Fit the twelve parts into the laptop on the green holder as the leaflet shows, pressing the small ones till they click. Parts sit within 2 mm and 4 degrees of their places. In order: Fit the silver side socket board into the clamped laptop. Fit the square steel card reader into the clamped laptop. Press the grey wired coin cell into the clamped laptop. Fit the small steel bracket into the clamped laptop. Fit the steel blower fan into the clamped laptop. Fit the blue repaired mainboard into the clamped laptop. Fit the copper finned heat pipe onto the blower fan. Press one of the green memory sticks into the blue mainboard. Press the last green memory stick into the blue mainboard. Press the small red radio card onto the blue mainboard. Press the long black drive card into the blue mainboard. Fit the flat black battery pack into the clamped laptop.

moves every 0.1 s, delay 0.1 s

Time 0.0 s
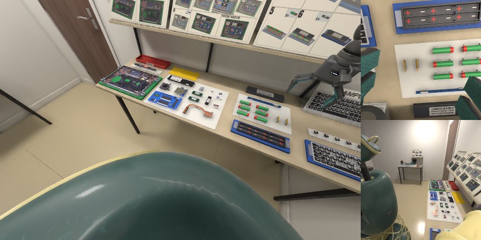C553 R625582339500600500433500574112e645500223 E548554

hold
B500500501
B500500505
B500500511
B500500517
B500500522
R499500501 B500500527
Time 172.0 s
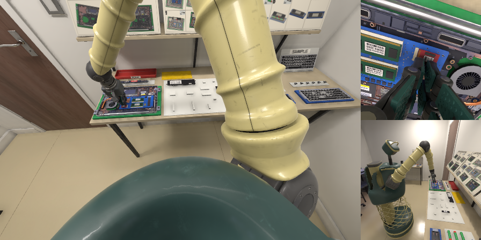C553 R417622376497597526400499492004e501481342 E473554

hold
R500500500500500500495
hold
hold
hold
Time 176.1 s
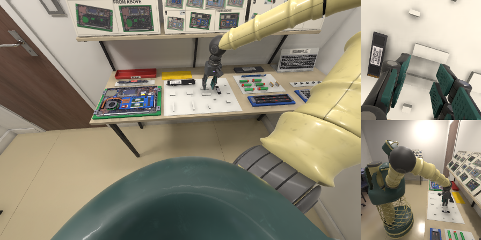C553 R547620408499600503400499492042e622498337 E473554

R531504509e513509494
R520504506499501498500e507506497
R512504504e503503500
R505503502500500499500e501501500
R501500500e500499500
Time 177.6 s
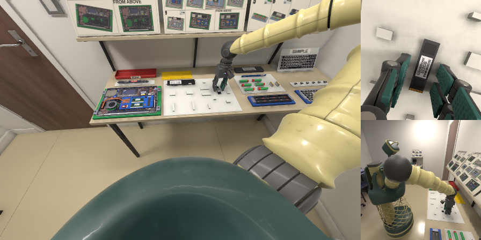C553 R563628412500600500400500492042e629505336 E473554

hold
hold
R499501500
hold
hold
hold
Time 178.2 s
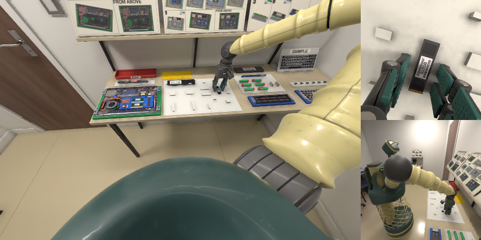C553 R563628412500600500400500492042e629505336 E473554

R500499499500500500472
hold
hold
hold
hold
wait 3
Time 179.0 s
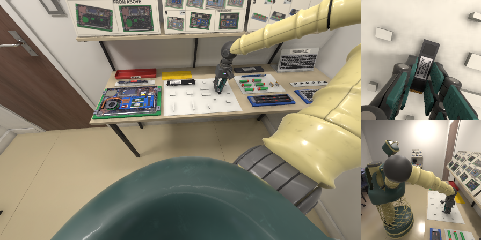C553 R563628412500600500400500492022e629505336 E473554

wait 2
R499496500
R498492500
R492488498e499496498
R483486495e495493500
R470487492e486489505
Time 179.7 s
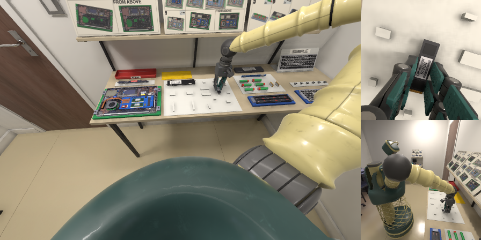C553 R561624412500600500400500492022e629504335 E473554

R459489489e478486509
R453490487e473485512
R450491486500500501500e471485513
R448493487e468486515
R446495487e465487516
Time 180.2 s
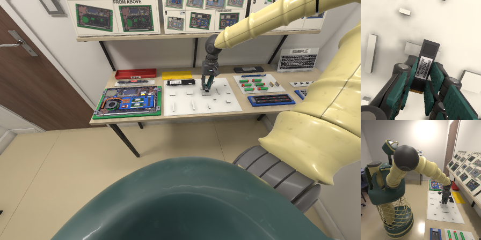C553 R538619406501600501400501492022e616496340 E473554

R446496487e463487516
R447496486e461488514
R448497486e462489513
R449497486e462491512
R449498485e460491511
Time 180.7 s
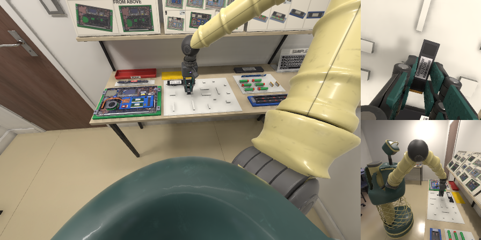C553 R509617398501600501400501492022e594488349 E473554

R448499485500499502500e458492510
R447500486e457494510
R448502487e456497510
R448503488e454498509
R447502487e454499508
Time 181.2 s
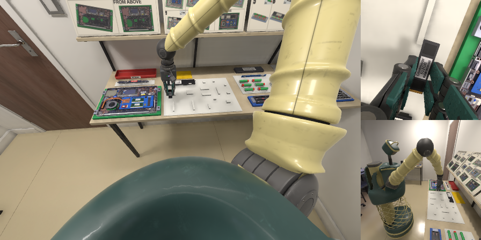C553 R481618391500600501400500491022e570484354 E473554

R449503486e455501506
R452504488e458502505
R460504490e465503504
R468505492
R479506495
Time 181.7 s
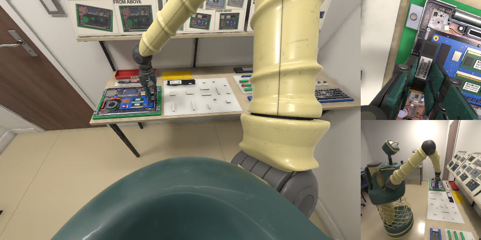C553 R457620384500600501400500491022e546484357 E473554

R488506498
R495503500
hold
hold
hold
hold
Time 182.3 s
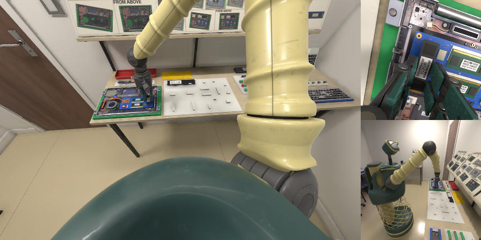C553 R452622384499600501400499491022e540485358 E473554

hold
hold
R500500500
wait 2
R500504500
R499507500
R499508500
R500506500
R501503500
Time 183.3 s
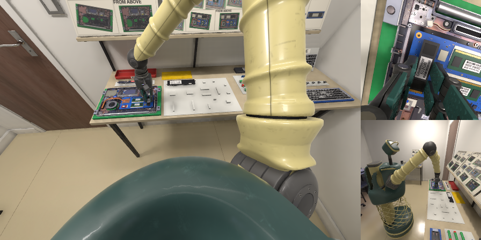C553 R452625384499600501400499491022e538486359 E473554

R501501500
hold
hold
R500500499500500500514
R500500499500500500506
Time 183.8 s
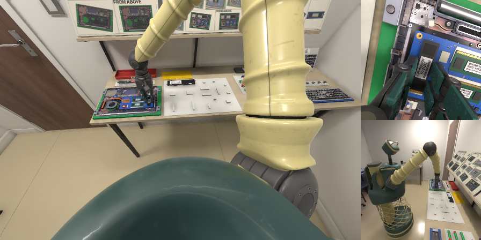C553 R452625384499600501400499491022e538487359 E473554

hold
hold
R499499500
R500496500
R500494500
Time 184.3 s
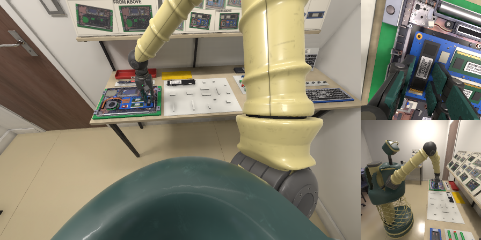C553 R452625384499600501400499491028e538486359 E473554

hold
hold
hold
R500500495500501499480e500501501
R500500490499501499472e498499499
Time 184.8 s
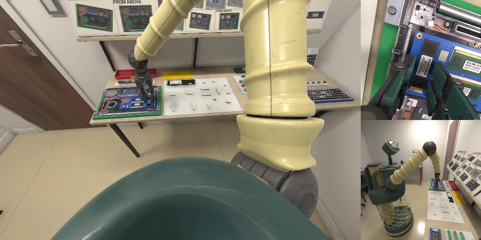C553 R452624384499600501400499492028e539486358 E473554

R500501492e497498498
Re498500499
hold
hold
R499502500
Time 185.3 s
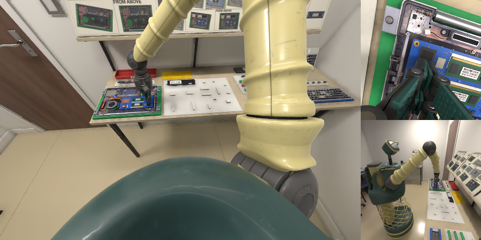C553 R452624381500600500400500492000e538485358 E473554

R499504500
R500504500
R500503500
hold
hold
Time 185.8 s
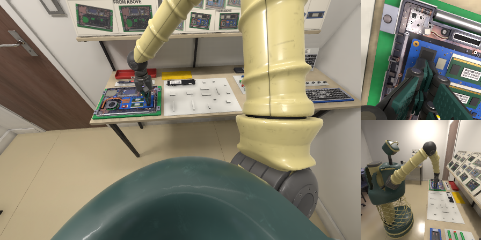C553 R452625381500600500400500492000e537486359 E473554

R500499500
R500495500
R503491503501497499500e509499500
R507488507501493499540e515500501
R512489512501489499540e520502503
R516491515501486499540e523504505
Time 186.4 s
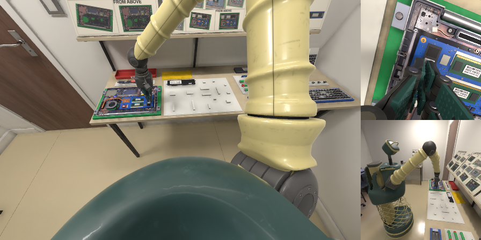C553 R454621383501600501401501485012e541486358 E473554

R518492518501483499540
R519493519501481499528
R520495520501481499500
R520497520502481499500
R520498520502481498500e524511506
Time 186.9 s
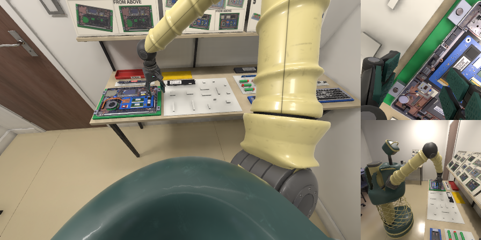C553 R465618393501600503411503454070e555489361 E473554

R520498520502481498500
R521499520501481499500
R521499520501481499500
R521499520502481498500e523511503
R521500520502482498500e523512503
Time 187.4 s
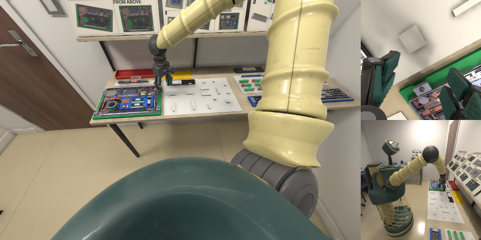C553 R476617405502600506434506425070e568495364 E473554

R521501520502482499500e523512503
R521501519502481499500e523512502
R521501518501481498500e522512501
R521500518501481498500e522512500
R521500520502481499500e522512500
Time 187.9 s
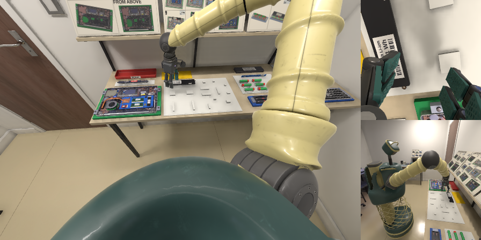C553 R488618415502600509464509407070e581502365 E473554

R521501520502481499500e521512500
R520504519502482499500e519513501
R518505518502483499500e517513501
R515505515501485499500e513512501
R512506512501488499500e509510502
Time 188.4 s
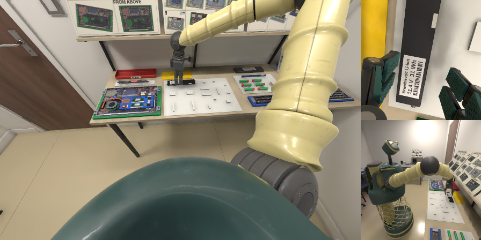C553 R498620425499599512498512401070e592509365 E473554

R507506508501493499500e505507502
R504506505501497499500
hold
R500500500500499500500
hold
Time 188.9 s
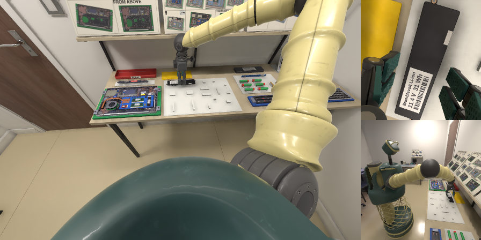C553 R501622429499599513508513401070e595512366 E473554

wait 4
R499499499
hold
R499500499
hold
hold
R499505500
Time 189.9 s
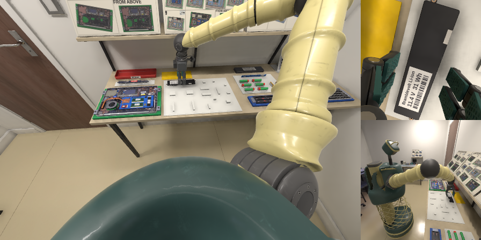C553 R501622428499599513508513401070e595512366 E473554

R499510501
R499512501
R500509500
R500505499
R500503499
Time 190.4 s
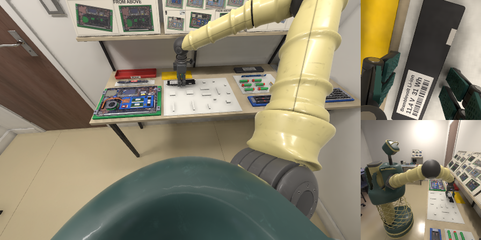C554 R501627429499599513508513401070e593514367 E473554

hold
hold
hold
R499499499500500500471
hold
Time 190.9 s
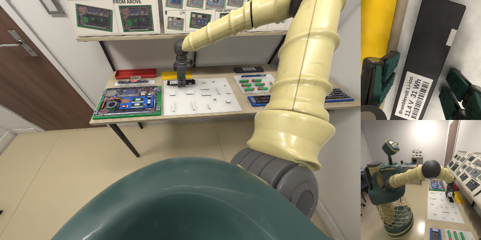C553 R501628429499599513508513401070e593514368 E473554

hold
hold
R500500500
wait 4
R500501500
hold
hold
R500500500
R500498500501500500500
R500496500
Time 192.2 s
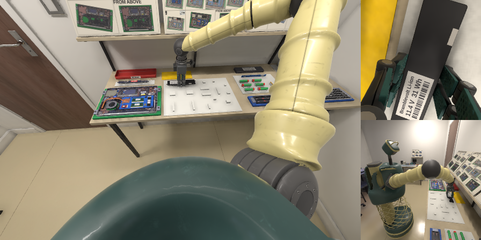C553 R501628429499599513508513401050e593514368 E473554

R499493499500500500500
R493487497e500497499
R485482495e494493499
R473481490e482489501
R460484486e471488504
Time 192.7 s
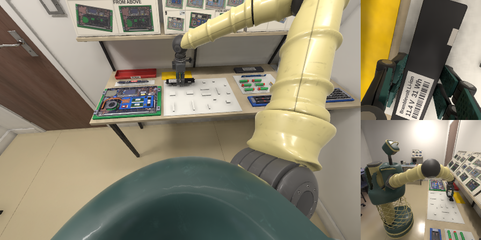C554 R498623428499599513508513401050e592512367 E473554

R452488483499500500500e462488506
R448492482e458489507
R448494482e458491507
R448494482e458493506
R448495482e457495505
